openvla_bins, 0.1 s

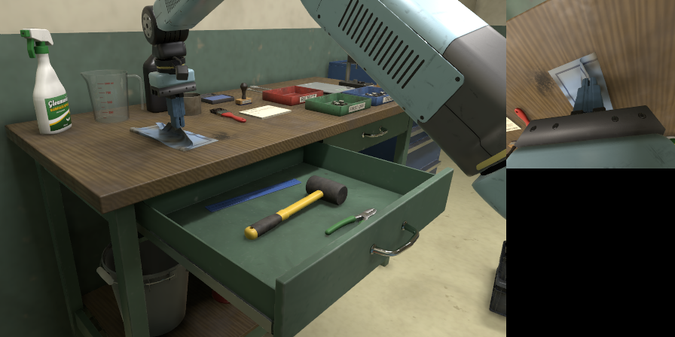R -184 -114 925, 4 91 42, -79 28 -54, 2. Camera 457, 1 -93 -37

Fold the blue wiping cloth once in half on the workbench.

138 124 133 126 133 131 6
